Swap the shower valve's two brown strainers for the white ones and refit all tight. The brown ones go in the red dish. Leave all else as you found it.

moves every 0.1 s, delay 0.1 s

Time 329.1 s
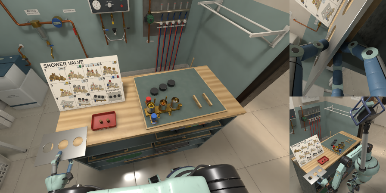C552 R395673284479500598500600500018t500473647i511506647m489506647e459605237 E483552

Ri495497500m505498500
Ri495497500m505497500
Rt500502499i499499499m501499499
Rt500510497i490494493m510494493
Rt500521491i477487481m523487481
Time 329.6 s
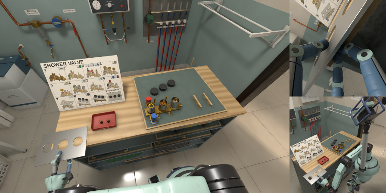C552 R395673284479500598500600500012t500474647i507504647m493504647e459605237 E483552

Rt500531483i467482468m533482468
Rt500531481i466485466m534484466
Rt500529482i466488468
Rm534488468
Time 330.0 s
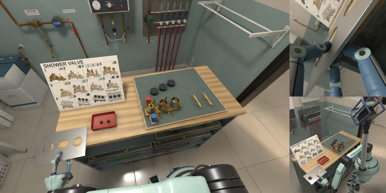C552 R394673284479500598500600500006t500480645i505495643m495495643e459604237 E483552

hold
hold
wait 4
R500493499
R500481499
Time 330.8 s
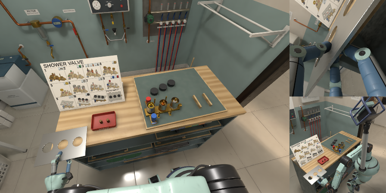C552 R395672284479500598500600500005t500480645i504496643m495496643e459604237 E483552

R499464499t500527483
R502453500
R512449501i466485467
R524456501
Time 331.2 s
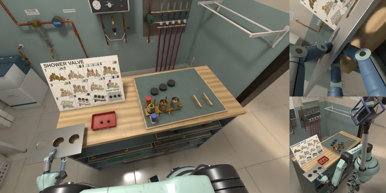C552 R396657284479501598500600499003t500482644i504498644m495498644e460590238 E483552

R538468500
R550480501
R556487501
R556488501m534485466
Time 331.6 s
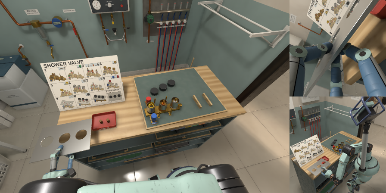C552 R413645285478501598500600499002t500482644i504498644m495498644e465570239 E483552

R555489501
R555489501
R556489501
R555489501
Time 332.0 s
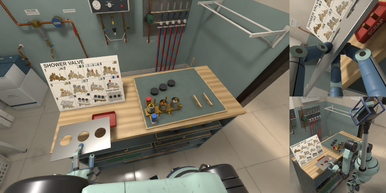C552 R437640285478501598500600499002t500482644i504498644m495498644e471558238 E483552

R555489501
R551489501i466485466
R541491501
R529494501
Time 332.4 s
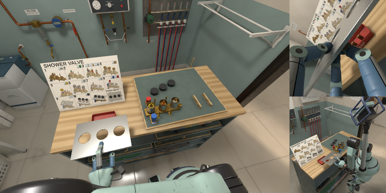C552 R461636286478501598500600499002t500482644i504498644m495498644e476549236 E483552

R515497501
hold
hold
R500500499501501500500
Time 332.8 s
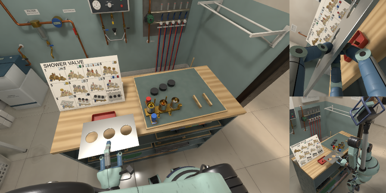C552 R465635286479501598500600499002t500482644i504498644m495498644e477548236 E483552

hold
hold
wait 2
R500500500
R500501500
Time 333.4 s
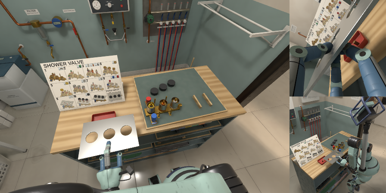C552 R465635286479501598500600499002t500482644i504498644m495498644e477549235 E483552

hold
hold
hold
B500499500
B500496500
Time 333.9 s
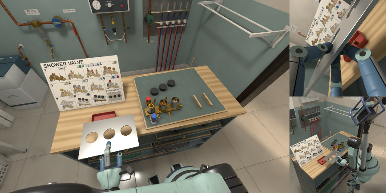C552 R465636286479501598500600499002t500482644i504498644m495498644e476549235 E483552

B499492500
B498488500
B498484500
B498480500
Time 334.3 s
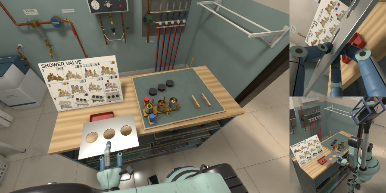C552 R465636286480501598500600499002t500482644i504498644m495498644e476549235 E483552

B497476500
B497473500
B497470500
B496468500
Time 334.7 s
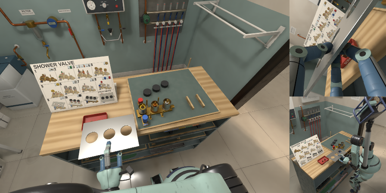C552 R465636286480501598500600499002t500482644i504498644m495498644e475549235 E483552

B496467500
B496465500
B496462500
B495462500
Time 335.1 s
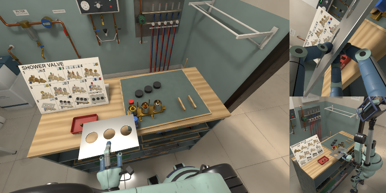C552 R465636286480501598500600499002t500482644i504498644m495498644e475549235 E483552

B495462500
B496462500
B496463500
R500499501501500500500 B496463500
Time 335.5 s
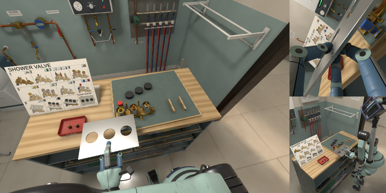C552 R465636286479501598500600499002t500482644i504498644m495498644e475549235 E483552

R501499500 B496464500
B496466500
B496469500
B496472500
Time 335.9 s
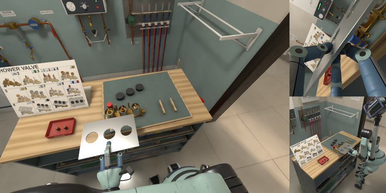C552 R465636286479501598500600499002t500482644i504498644m495498644e474549235 E483552

B497475500
B498477500
B498481500
B498485500
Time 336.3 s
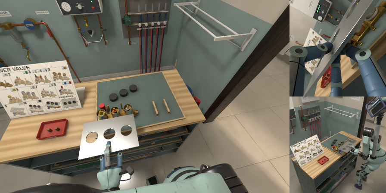C552 R465636286479501598500600499002t500482644i504498644m495498644e475549235 E483552

B499489500
B499493500
hold
hold
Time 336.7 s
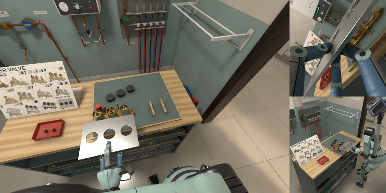C552 R465636286479501598500600499002t500482644i504498644m495498644e476549235 E483552

hold
hold
hold
R498499510500500500500
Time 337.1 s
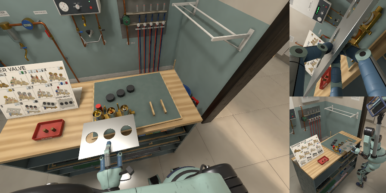C552 R465636286479501598500600499002t500482644i504498644m495498644e476549235 E483552

R495499522498500500500
R492499536497500499500
R491498545496499499500
R490497550496499499500
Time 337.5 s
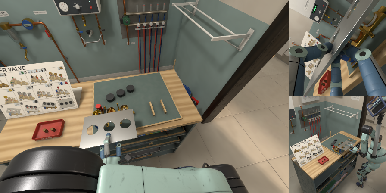C552 R462636297480505598502600495002t500482644i504498644m495498644e477547244 E483552

R489498550496499500500
R489498551495499500500
R490501546495499499500
R494510530
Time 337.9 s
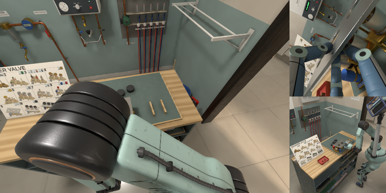C552 R458635319479513597503599488002t500483644i504498644m495498644e483543264 E483552

R497520513
R498522502
R500518500
R501513500
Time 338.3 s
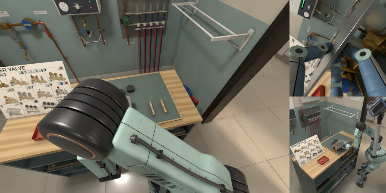C552 R456643325478514597503599486002t500483644i504498644m495498644e481548271 E483552

R501509500
R500505499
hold
hold
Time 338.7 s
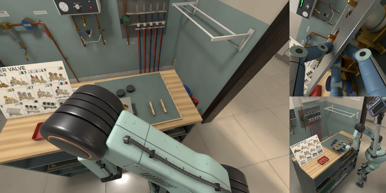C552 R456647325478514597503599486002t500483644i504498644m495498644e478552272 E483552

hold
hold
R500499500
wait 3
R500499498t500521488i470487474m530487474
R500499496t500517491i474489479m526489479
R501499495t500514493i477491483m523491483
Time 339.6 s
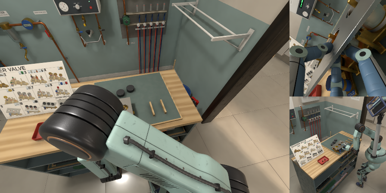C552 R456647324478514597503599486002t500483644i504499644m495498644e478552272 E483552

R501500496t500512494i479492485m521492485
R501502497501500500500t500511495i480493487m520493487
R501504497503500501500i481493488m519493488
R500506498504500501500t500510495i482494488m518494488
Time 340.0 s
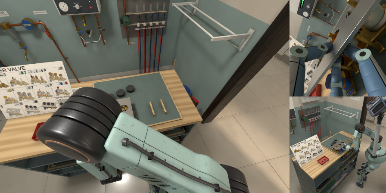C552 R457647323478513597503599487002t500483645i505499645m495499645e477553271 E483552

R500507498505500501500t500509496m518493489
R500507499505500501500i482493489m518493489
R500506500505500501500i483493489
R500506500504500501500
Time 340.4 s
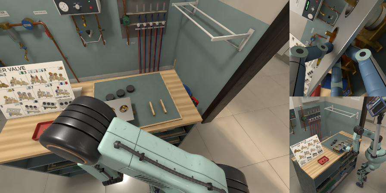C552 R456650323478506597501600494002t500483645i505500646m495500646e473559271 E483552

R500506501503500501500
R500506502503500501500m517493489
R500506502
hold
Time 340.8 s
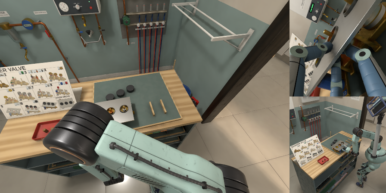C552 R456652324478501598500600499004t500481645i505498645m495498645e471565272 E483552

R500504502500500499500i483495490
hold
Ri483496490
Rt500509497i487497493m513497493
Rt500503499i495499498m505499498
Rt500499500i501501500m499501500
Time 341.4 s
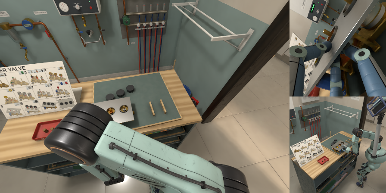C552 R456652324478500598500600500005t500480646i505497645m495497645e470566273 E483552

Rt500497500i503502500m497502500
R500502501499500500500t500496499i504503499m496503499
Rt500489500i516512501m485512501
Rt500488500i515513501m486513501
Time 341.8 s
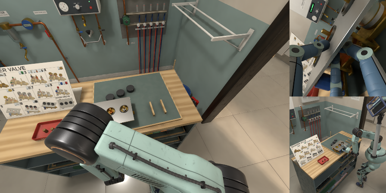C552 R456653324478501598500600499013t500475646i509499645m491499645e470567272 E483552

Rt500492500
R500500499t500502500i505506500m494506500
R501498490t500508500m494505501
R504496480t500508501m494505502
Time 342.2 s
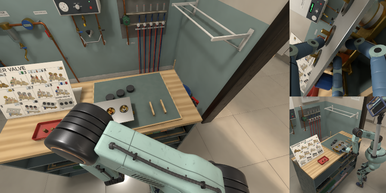C552 R457653322478501598500600499037t500469646i522512646m479512646e470566271 E483552

R507492471498500499500m498502501
R507487470494500498500
R504474482484501497500t500501500m501499500
R500461497475501495500
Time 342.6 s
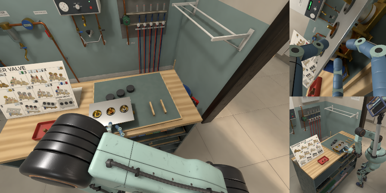C552 R459648312478509597503600492037t500474647i523512646m477514647e471560263 E483552

R497460516469501493500
R493467534465501492500
R490473542465500493500
R489479538470499494500
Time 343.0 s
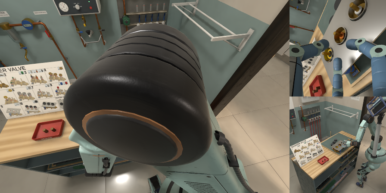C552 R457633323484558579513581443036t500474647i523512646m477513647e511522268 E483552

R489482533474499495500
R489485533475500495500
R490490536476500495500
R489495540476500495500
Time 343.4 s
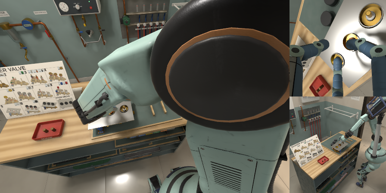C552 R453628336489582556517557420036t500474647i523512646m477513647e520519272 E483552

R488498541476500495500t500493500i506504501m494503500
R486502545475500495500t500492500i507505501m494504500
R485505551475500495500t500496500i503502501m497502500
R485512552477500496500t500491500i508505500m492505500
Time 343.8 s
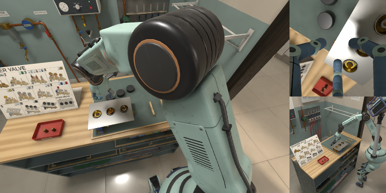C552 R449628354496597523520524405048t500468647i527516647m473516647e513528286 E483552

R485521549482500497500t500488500i511507500m489506500
R489532539488500498500
R494544520494500499500
R498547505
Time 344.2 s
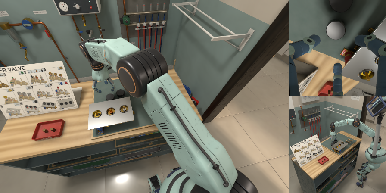C552 R444638371501600499520499402070t500456647i537522647m463521647e501555307 E483552

R500537499
R501524499m499501500
R500512500
R500503500501500501500
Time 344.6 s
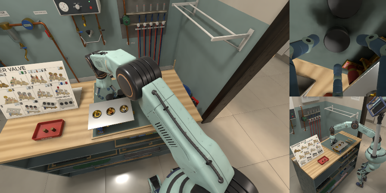C552 R443653371501600498520498402073t500456647i538523647m462522647e498563311 E483552

hold
hold
R500510501
R500521501
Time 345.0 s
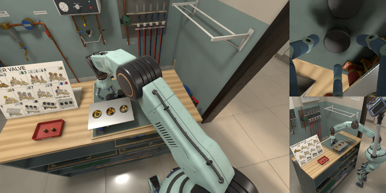C552 R443653371500600499520499402073t500456647i538523647m461522647e499563311 E483552

R500525500
R500521500
R500513500
hold
